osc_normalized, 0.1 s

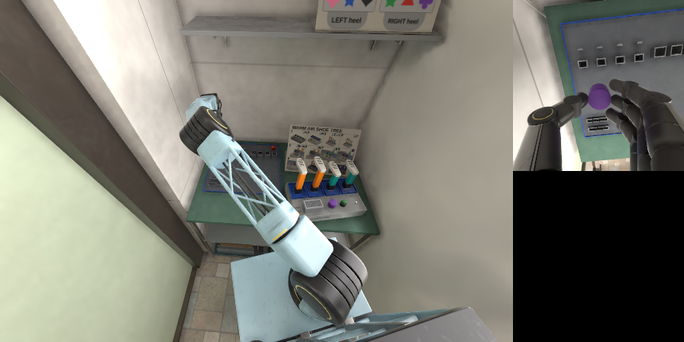R 921 214 176, 4 -4 -100, -43 -90 2, 38, tips 0 -30 176, 30 26 178, 0 31 179, -30 25 178. Base. Camera 15 188 951, 62 -14 -77, -22 -98 0

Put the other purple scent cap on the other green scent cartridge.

[-0.048, -0.055, 0.152, -0.004, 0.004, 0.066, 0.70, 0.000, 0.000, 0.000, 0.000, 0.000, 0.000, 0.000, 0.000, 0.000, 0.000, 0.000, 0.000, 0.000, 0.000, 0.000]
